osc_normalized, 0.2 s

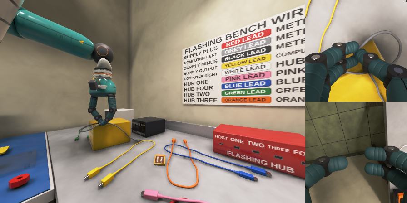R 328 -538 182, 0 0 -100, 9 100 0, 20, tips 0 -19 129, 12 18 130, -12 18 130. L 288 448 118, 0 0 -100, -75 66 0, 0, tips 0 7 146, 12 -4 147, -12 -3 147. Base. Head 46 0. Camera 161 65 187, 70 72 0, 72 -70 0

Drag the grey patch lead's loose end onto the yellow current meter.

[0.000, 0.000, 0.000, 0.000, 0.000, 0.000, 0.68, 0.000, 0.000, 0.000, 0.000, 0.000, 0.000, 0.000, 0.000, 0.000, 0.002, -0.002, -0.034, 0.000, 0.000, 0.000, 1.00, 0.000, 0.000, 0.000, 0.000, 0.000, 0.000, 0.000, 0.000, 0.000, 0.000, 0.000, 0.000, 0.000, 0.000]
